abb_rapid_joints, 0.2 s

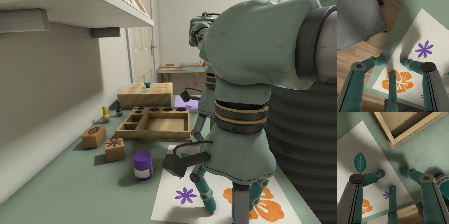R joints 90 -9 -100 91 -120 96 42, 384 144 15, 0 0 -100, -88 -47 0, 41, tips 0 -28 146, 25 14 146, -25 14 146. L joints 77 69 -85 121 -130 104 -13, 391 349 15, 0 0 -100, 85 -53 0, 41, tips 0 28 147, 25 -14 146, -24 -15 146. Torso joints 262. Base. Camera 455 566 261, 10 -93 -35, -99 -10 -3
T_ROB_R: MoveAbsJ [89.6,-8.6,-99.8,90.6,-119.8,96.1,42.0], vmax, fine, tool0;
T_ROB_R: g_MoveTo 40.7;
T_ROB_R: Set_thumb [0.0,-27.9,146.4];
T_ROB_R: Set_index [24.9,14.3,146.3];
T_ROB_R: Set_middle [-24.6,14.2,146.1];
T_ROB_L: MoveAbsJ [77.4,69.2,-85.3,121.2,-130.3,104.0,-12.5], vmax, fine, tool0;
T_ROB_L: g_MoveTo 40.6;
T_ROB_L: Set_thumb [0.0,28.0,146.6];
T_ROB_L: Set_index [24.9,-14.4,146.4];
T_ROB_L: Set_middle [-24.1,-14.5,146.2];
Set_torso [262.0];
Set_base [0.0,0.0,0.0];

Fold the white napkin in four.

T_ROB_R: MoveAbsJ [89.2,-9.1,-100.1,90.0,-119.9,95.9,41.9], vmax, fine, tool0;
T_ROB_R: g_MoveTo 32.8;
T_ROB_R: Set_thumb [0.0,-22.9,146.4];
T_ROB_R: Set_index [20.9,12.3,146.3];
T_ROB_R: Set_middle [-21.9,13.0,146.9];
T_ROB_L: MoveAbsJ [77.0,69.0,-85.5,121.1,-130.6,103.6,-12.2], vmax, fine, tool0;
T_ROB_L: g_MoveTo 32.1;
T_ROB_L: Set_thumb [0.0,23.7,146.5];
T_ROB_L: Set_index [21.1,-12.5,146.4];
T_ROB_L: Set_middle [-21.4,-11.9,146.2];
Set_base [0.2,0.2,0.0];
